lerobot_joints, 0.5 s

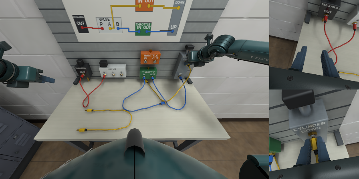R joints 114 59 -117 98 -111 50 -130, 613 -328 184, 70 -1 -71, -1 -100 1, 15. L joints 74 96 -61 129 76 -67 37, 424 395 202, 63 2 -78, 1 -100 -1, 34. Torso joints 375. Base. Head 0 45. Camera 109 0 456, 71 0 -70, 0 -100 0
{"right_j1.pos": 114.3, "right_j2.pos": 58.7, "right_j3.pos": -116.5, "right_j4.pos": 97.9, "right_j5.pos": -111.4, "right_j6.pos": 49.7, "right_j7.pos": -130.0, "right_grip.pos": 13, "left_j1.pos": 73.6, "left_j2.pos": 96.3, "left_j3.pos": -60.9, "left_j4.pos": 128.8, "left_j5.pos": 76.2, "left_j6.pos": -67.1, "left_j7.pos": 37.2, "left_grip.pos": 31, "t1.pos": 374.7, "forward.pos": 0.0, "left.pos": 0.0, "turn_left.pos": 0.0, "pan.pos": 0.0, "tilt.pos": 44.7}

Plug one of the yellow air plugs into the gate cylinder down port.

{"right_j1.pos": 112.8, "right_j2.pos": 56.2, "right_j3.pos": -116.2, "right_j4.pos": 93.6, "right_j5.pos": -110.4, "right_j6.pos": 48.1, "right_j7.pos": -131.4, "right_grip.pos": 0, "left_j1.pos": 73.4, "left_j2.pos": 95.6, "left_j3.pos": -61.0, "left_j4.pos": 128.3, "left_j5.pos": 75.9, "left_j6.pos": -67.3, "left_j7.pos": 37.2, "left_grip.pos": 31, "t1.pos": 374.6, "forward.pos": -0.2, "left.pos": 0.0, "turn_left.pos": 0.0, "pan.pos": 0.0, "tilt.pos": 44.7}
